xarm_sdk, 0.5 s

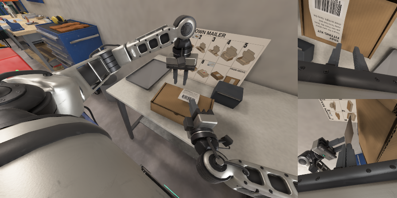R 403 55 981, 85 52 -6, -6 -1 -100, 0. L 488 146 993, 3 -17 -98, -14 97 -18, 30. Base. Head 36 48. Camera 104 46 1281, 54 39 -74, 59 -81 0
right.set_servo_cartesian([403.1, 55.1, 981.4, -93.3, 1.7, -58.4])
right.set_gripper_position(2)
left.set_servo_cartesian([488.3, 146.2, 992.5, -169.9, 0.3, -171.5])
left.set_gripper_position(231)
base.move(0.0, 0.0, 0.0)
head.move(36.0, 47.9)

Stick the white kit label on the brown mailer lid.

right.set_servo_cartesian([401.0, 54.6, 959.1, -95.5, 2.5, -58.6])
right.set_gripper_position(1)
left.set_servo_cartesian([490.1, 113.6, 981.9, -175.7, 0.2, -173.3])
head.move(36.1, 47.9)
